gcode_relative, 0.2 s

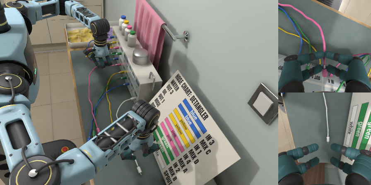R 417 -383 910, 0 0 -100, 100 0 0, 24, tips 19 -20 109, 19 20 109, -19 20 109, -19 -20 109. L 405 146 903, -1 -1 -100, -33 94 0, 0, tips 19 6 110, 19 -8 110, -19 -12 109, -19 12 108. Base. Camera 224 -723 1590, 31 65 -69, 93 -34 10

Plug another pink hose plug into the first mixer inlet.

T2 G91 G1 X6.7 Y3.4 Z0.3 A0.0 B-0.3 C-5.5 S0.1
